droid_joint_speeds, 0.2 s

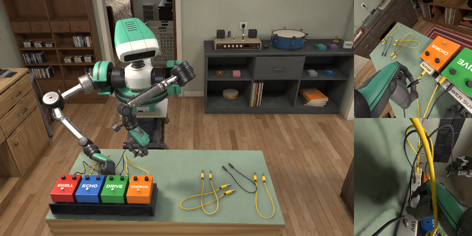R joints 77 56 -97 105 15 -6 -1, 575 -99 34, 82 10 -57, -3 99 14, 9, tips 17 30 124, 17 62 125, 7 45 65, -10 43 57, -22 42 52. L joints 127 12 -122 81 107 -86 134, 541 53 164, -2 -28 -96, -25 -93 28, 0, tips 18 -36 106, 19 -56 108, 7 -45 62, -10 -43 56, -22 -42 51. Torso joints 262. Base. Camera 1556 307 992, -85 -6 -53, -5 100 -3

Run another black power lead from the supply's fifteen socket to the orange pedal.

[0.00, 0.00, 0.00, 0.00, 0.00, 0.00, 0.00, 0.84, -0.006, 0.011, 0.003, -0.005, -0.001, 0.000, -0.005, 0.003, 0.014, 0.000, -0.002, 0.015, 0.000, -0.005, 0.004, 0.00, 0.00, 0.00, 0.00, 0.00, 0.00, 0.00, 1.00, 0.000, 0.000, 0.000, 0.000, 0.000, 0.000, 0.000, 0.000, 0.000, 0.000, 0.000, 0.000, 0.000, 0.000, 0.000, 0.000, -0.002, 0.000, 0.00]
